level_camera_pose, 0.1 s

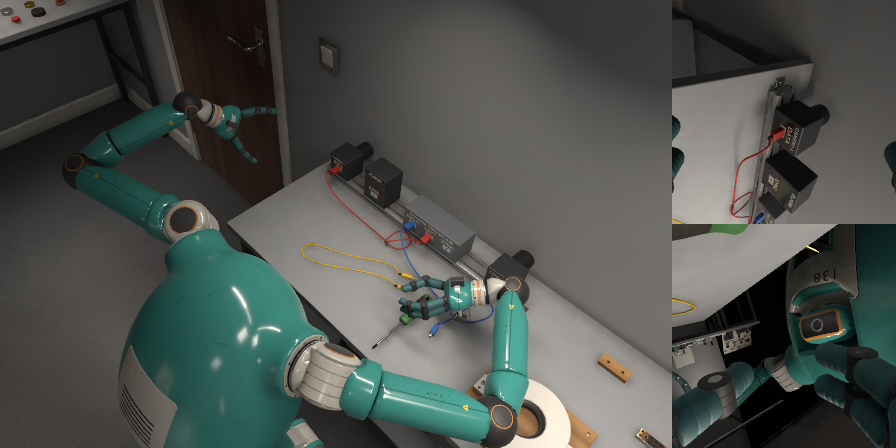R 167 1050 706, -97 23 10, -15 -23 -96, 39, tips 0 -29 146, 12 28 147, -12 28 147. L -211 974 1199, 70 65 30, 42 -71 56, 126, tips 0 75 145, 12 -74 147, -12 -74 147. Base. Camera 1165, 0 75 66, 100 0 0
R542763426403523510485477404039t500500500i500500500m500500500 L447743550570565530542429556126t500500500i500500500m500500500 B500500500

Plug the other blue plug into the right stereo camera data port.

R542764423405531503493487401039
